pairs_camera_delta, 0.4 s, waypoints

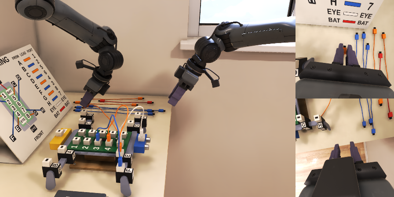R 90 2 1013, -50 77 39, 12 -38 92, 32. L -239 14 1101, -53 71 47, 24 -40 88, 13. Base. Camera 504, 0 -92 -38

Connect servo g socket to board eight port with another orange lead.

R: position x=+0 y=+0 z=+0 rotation rx=-0.2 ry=+0.2 rz=+0.0 | L: position x=+0 y=-10 z=-3 rotation rx=-2.0 ry=+2.7 rz=-9.0 grip=-13 | base forward=+0 left=+0 turn_left=+0.0
